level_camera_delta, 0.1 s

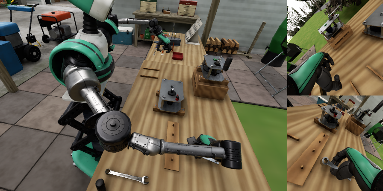R 252 553 323, -12 99 4, 28 0 96, 11, tips 15 34 124, 24 60 125, 6 60 126, -10 42 56, -22 42 51. L 176 424 1075, 0 100 0, -93 0 36, 21, tips 17 -22 107, 17 -72 108, 6 -44 74, -10 -40 66, -22 -39 59. Base. Camera 1447, 3 62 78, 100 -5 0

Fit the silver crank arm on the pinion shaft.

R499497501500500500489t501516495i499492497m500492496r500500500l501499501 L500500500500500500499t500500500i500501500m500500500r500500500l500500499 B500500500
